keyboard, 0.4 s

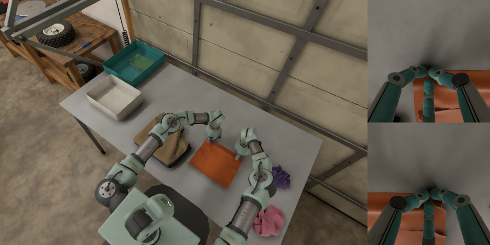R 323 1123 525, 1 100 3, 41 2 -91, 8, tips 0 -7 147, 10 5 147, -15 8 147. L 172 1122 635, 2 100 3, 100 -2 -10, 9, tips 0 9 147, 10 -6 147, -15 -9 147. Base. Camera 1959, 0 83 56, 100 0 0

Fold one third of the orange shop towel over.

R> f1 x8 thumb 0 3 0 index -6 -3 -1 middle -1 1 0 L> r2 x9 thumb 0 -4 -1 index -4 2 -1 middle 3 2 -1
